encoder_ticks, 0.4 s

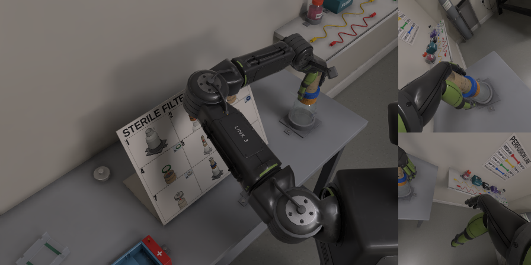R joints 104 51 -67 94 -96 91 -152, 519 -245 1112, 0 1 -100, 97 25 0, 96, tips 15 -12 123, 21 106 124, 4 106 125, -13 107 122, -28 104 102. L joints 108 34 -103 95 96 -50 14, 532 51 953, 0 0 -100, -67 74 0, 73, tips 15 -2 125, 21 -91 126, 4 -91 126, -13 -91 122, -28 -90 108. Torso joints 329. Base. Camera -332 417 1792, 64 -2 -76, -4 -100 0
3228,2633,1291,3121,950,3080,321,96,15,-12,123,21,106,124,4,106,125,-13,107,122,-28,104,102,3272,2433,875,3125,3139,1484,2211,73,15,-2,125,21,-91,126,4,-91,126,-13,-91,122,-28,-90,108,329,0,0,2048

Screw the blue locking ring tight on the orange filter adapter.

3228,2633,1291,3121,950,3080,321,96,15,-12,123,21,106,124,4,106,125,-13,107,122,-28,104,102,3368,2346,776,3199,2909,1356,2869,73,15,-2,125,21,-90,126,4,-90,126,-13,-91,122,-28,-90,108,329,0,0,2048
